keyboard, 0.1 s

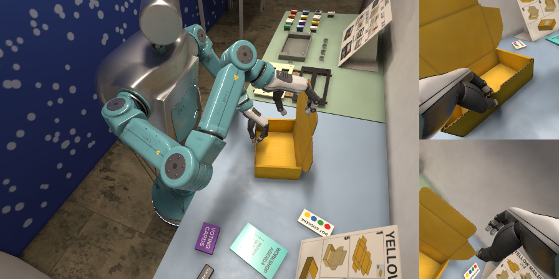R 183 462 488, 25 97 -5, 95 -26 -18, 46, tips 15 17 124, 21 77 125, 4 77 125. L 106 757 637, -12 94 -32, -94 -1 33, 0, tips 16 -39 124, 21 -52 125, 4 -49 124. Base. Camera 1590, -8 75 65, 99 11 0

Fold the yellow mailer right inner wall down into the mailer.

L> index 0 -1 1 B 1 1 0.0
